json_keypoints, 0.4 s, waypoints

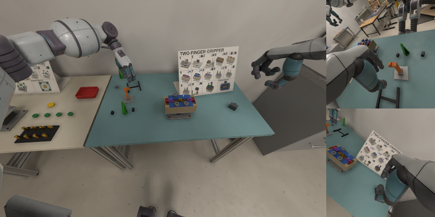R 614 -297 300, 1 0 -100, 90 43 0, 13, tips 24 34 133, 26 82 135, 9 54 93. L 757 353 139, -2 -2 -100, 52 85 -2, 38, tips 22 -29 153, 33 -87 154, 9 -87 155. Base. Head 11 51. Camera 203 14 561, 62 12 -77, 18 -98 0
{"right": {"points": [613.8, -297.1, 420.1, 599.3, -304.7, 300.0, 629.5, -290.3, 300.1], "thumb": [24.2, 34.2, 132.8], "index": [25.7, 81.7, 135.1], "middle": [8.9, 54.4, 92.7]}, "left": {"points": [759.4, 354.6, 259.2, 772.2, 377.7, 138.5, 742.0, 327.9, 139.9], "thumb": [21.7, -28.6, 153.1], "index": [33.4, -87.2, 154.1], "middle": [9.0, -87.2, 154.7]}, "base": [0.0, 0.0, 0.000], "head": [0.185, 0.885]}

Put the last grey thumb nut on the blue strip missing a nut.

{"right": {"points": [613.6, -297.1, 419.8, 598.8, -304.8, 299.7, 629.5, -290.2, 299.8], "thumb": [24.3, 34.2, 132.8], "index": [25.2, 82.4, 135.5], "middle": [8.9, 54.4, 92.8]}, "left": {"points": [790.6, 482.9, 211.6, 791.9, 509.7, 91.1, 788.9, 452.0, 92.1], "thumb": [21.8, -28.7, 153.4], "index": [33.3, -87.3, 154.1], "middle": [9.2, -86.6, 155.0]}}
